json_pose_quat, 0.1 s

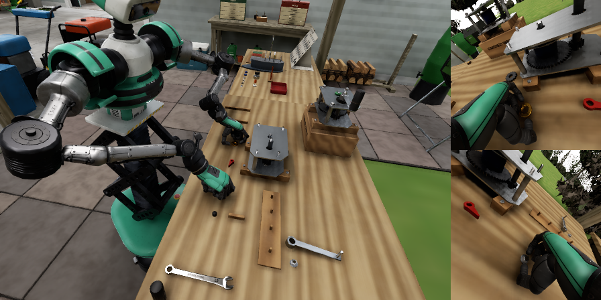R 488 -206 846, 0 0 -100, 98 20 0, 11, tips 18 28 106, 18 66 108, 6 43 74, -10 40 66, -22 39 60. L 452 79 848, 12 -17 -98, -82 -57 0, 25, tips 16 -19 106, 16 -75 107, 6 -43 75, -10 -40 66, -21 -39 60. Base. Camera 662 -687 1447, -24 74 -62, 93 35 5
{"right": {"position": [0.488, -0.206, 0.846], "rotation": [0.002, 0.631, 0.776, -0.001], "gripper": 0.011, "thumb": [0.018, 0.028, 0.106], "index": [0.018, 0.066, 0.108], "middle": [0.006, 0.043, 0.074], "ring": [-0.010, 0.040, 0.066], "little": [-0.022, 0.039, 0.060]}, "left": {"position": [0.452, 0.079, 0.848], "rotation": [0.048, 0.882, -0.459, 0.092], "gripper": 0.025, "thumb": [0.016, -0.019, 0.106], "index": [0.016, -0.075, 0.107], "middle": [0.006, -0.043, 0.075], "ring": [-0.010, -0.040, 0.066], "little": [-0.021, -0.039, 0.060]}, "base": [0.000, 0.000, 0.000]}

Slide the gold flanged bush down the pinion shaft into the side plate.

{"right": {"gripper": 0.009, "thumb": [0.018, 0.029, 0.106], "index": [0.018, 0.065, 0.108], "middle": [0.006, 0.044, 0.074], "ring": [-0.010, 0.040, 0.065], "little": [-0.021, 0.039, 0.059]}, "left": {"position": [0.452, 0.079, 0.847], "gripper": 0.022, "thumb": [0.016, -0.020, 0.106], "index": [0.016, -0.072, 0.107], "middle": [0.006, -0.043, 0.074], "ring": [-0.010, -0.040, 0.065], "little": [-0.021, -0.039, 0.059]}}
